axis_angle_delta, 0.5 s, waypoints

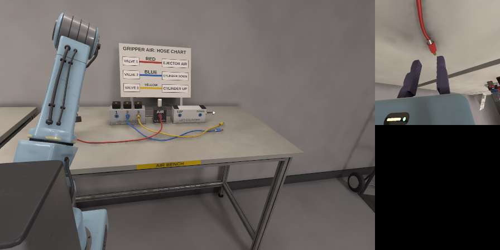R 571 114 60, 12 24 -96, -89 46 1, 31. Base. Camera -322 -207 472, 88 -25 -42, -23 -97 8

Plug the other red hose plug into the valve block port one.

position: 0.3 0.5 -4.2; rotation: 0.11 -0.02 -0.99 0.5; gripper: 2.6
base: 0.0 0.0 0.0
